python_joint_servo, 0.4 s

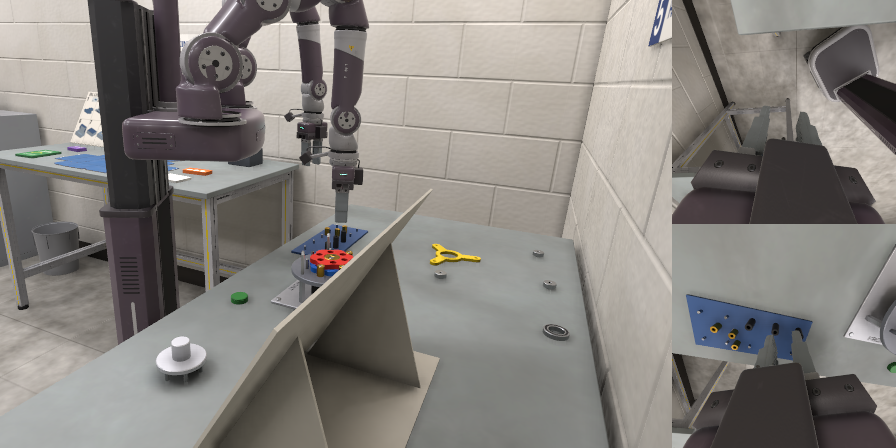R joints -17 39 22 120 20 -1 4, 337 -104 96, 1 -1 -100, -11 -99 0, 24. L joints 31 13 44 114 -1 9 -74, 288 325 145, -1 0 -100, -70 -71 1, 40. Torso joints 797. Base. Camera 202 -1127 409, 11 94 -31, 99 -10 4
right.servo_j([-0.302, 0.684, 0.378, 2.092, 0.340, -0.018, 0.072])
right.gripper.move(0.024)
left.servo_j([0.536, 0.234, 0.770, 1.981, -0.026, 0.162, -1.285])
left.gripper.move(0.040)
torso.move(0.797)
base.move(0.000, 0.000, 0.000)

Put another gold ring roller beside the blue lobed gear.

right.servo_j([-0.554, 0.938, 0.151, 1.923, -0.010, 0.124, 0.541])
left.servo_j([0.537, 0.229, 0.768, 1.985, -0.018, 0.167, -1.294])
torso.move(0.796)
